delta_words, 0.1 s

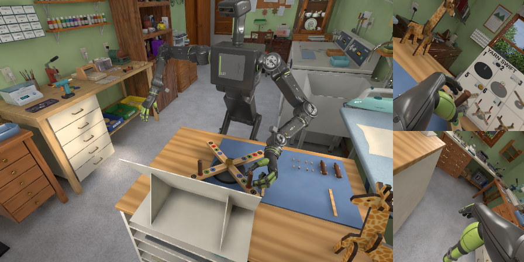R -315 640 1145, 0 100 0, -54 0 -84, 96, tips 15 -12 123, 21 106 124, 4 106 125, -13 107 122, -28 104 102. L 192 563 514, -89 27 -36, -38 -1 93, 34, tips 15 -22 124, 24 -72 125, 6 -71 126, -10 -40 66, -21 -39 59. Base. Camera 1503, -2 56 83, 100 3 0

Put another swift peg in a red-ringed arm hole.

R right 0t500500500 L right 3 up 9 away 2t500500500m500500500r500500499l500500500 B500500500
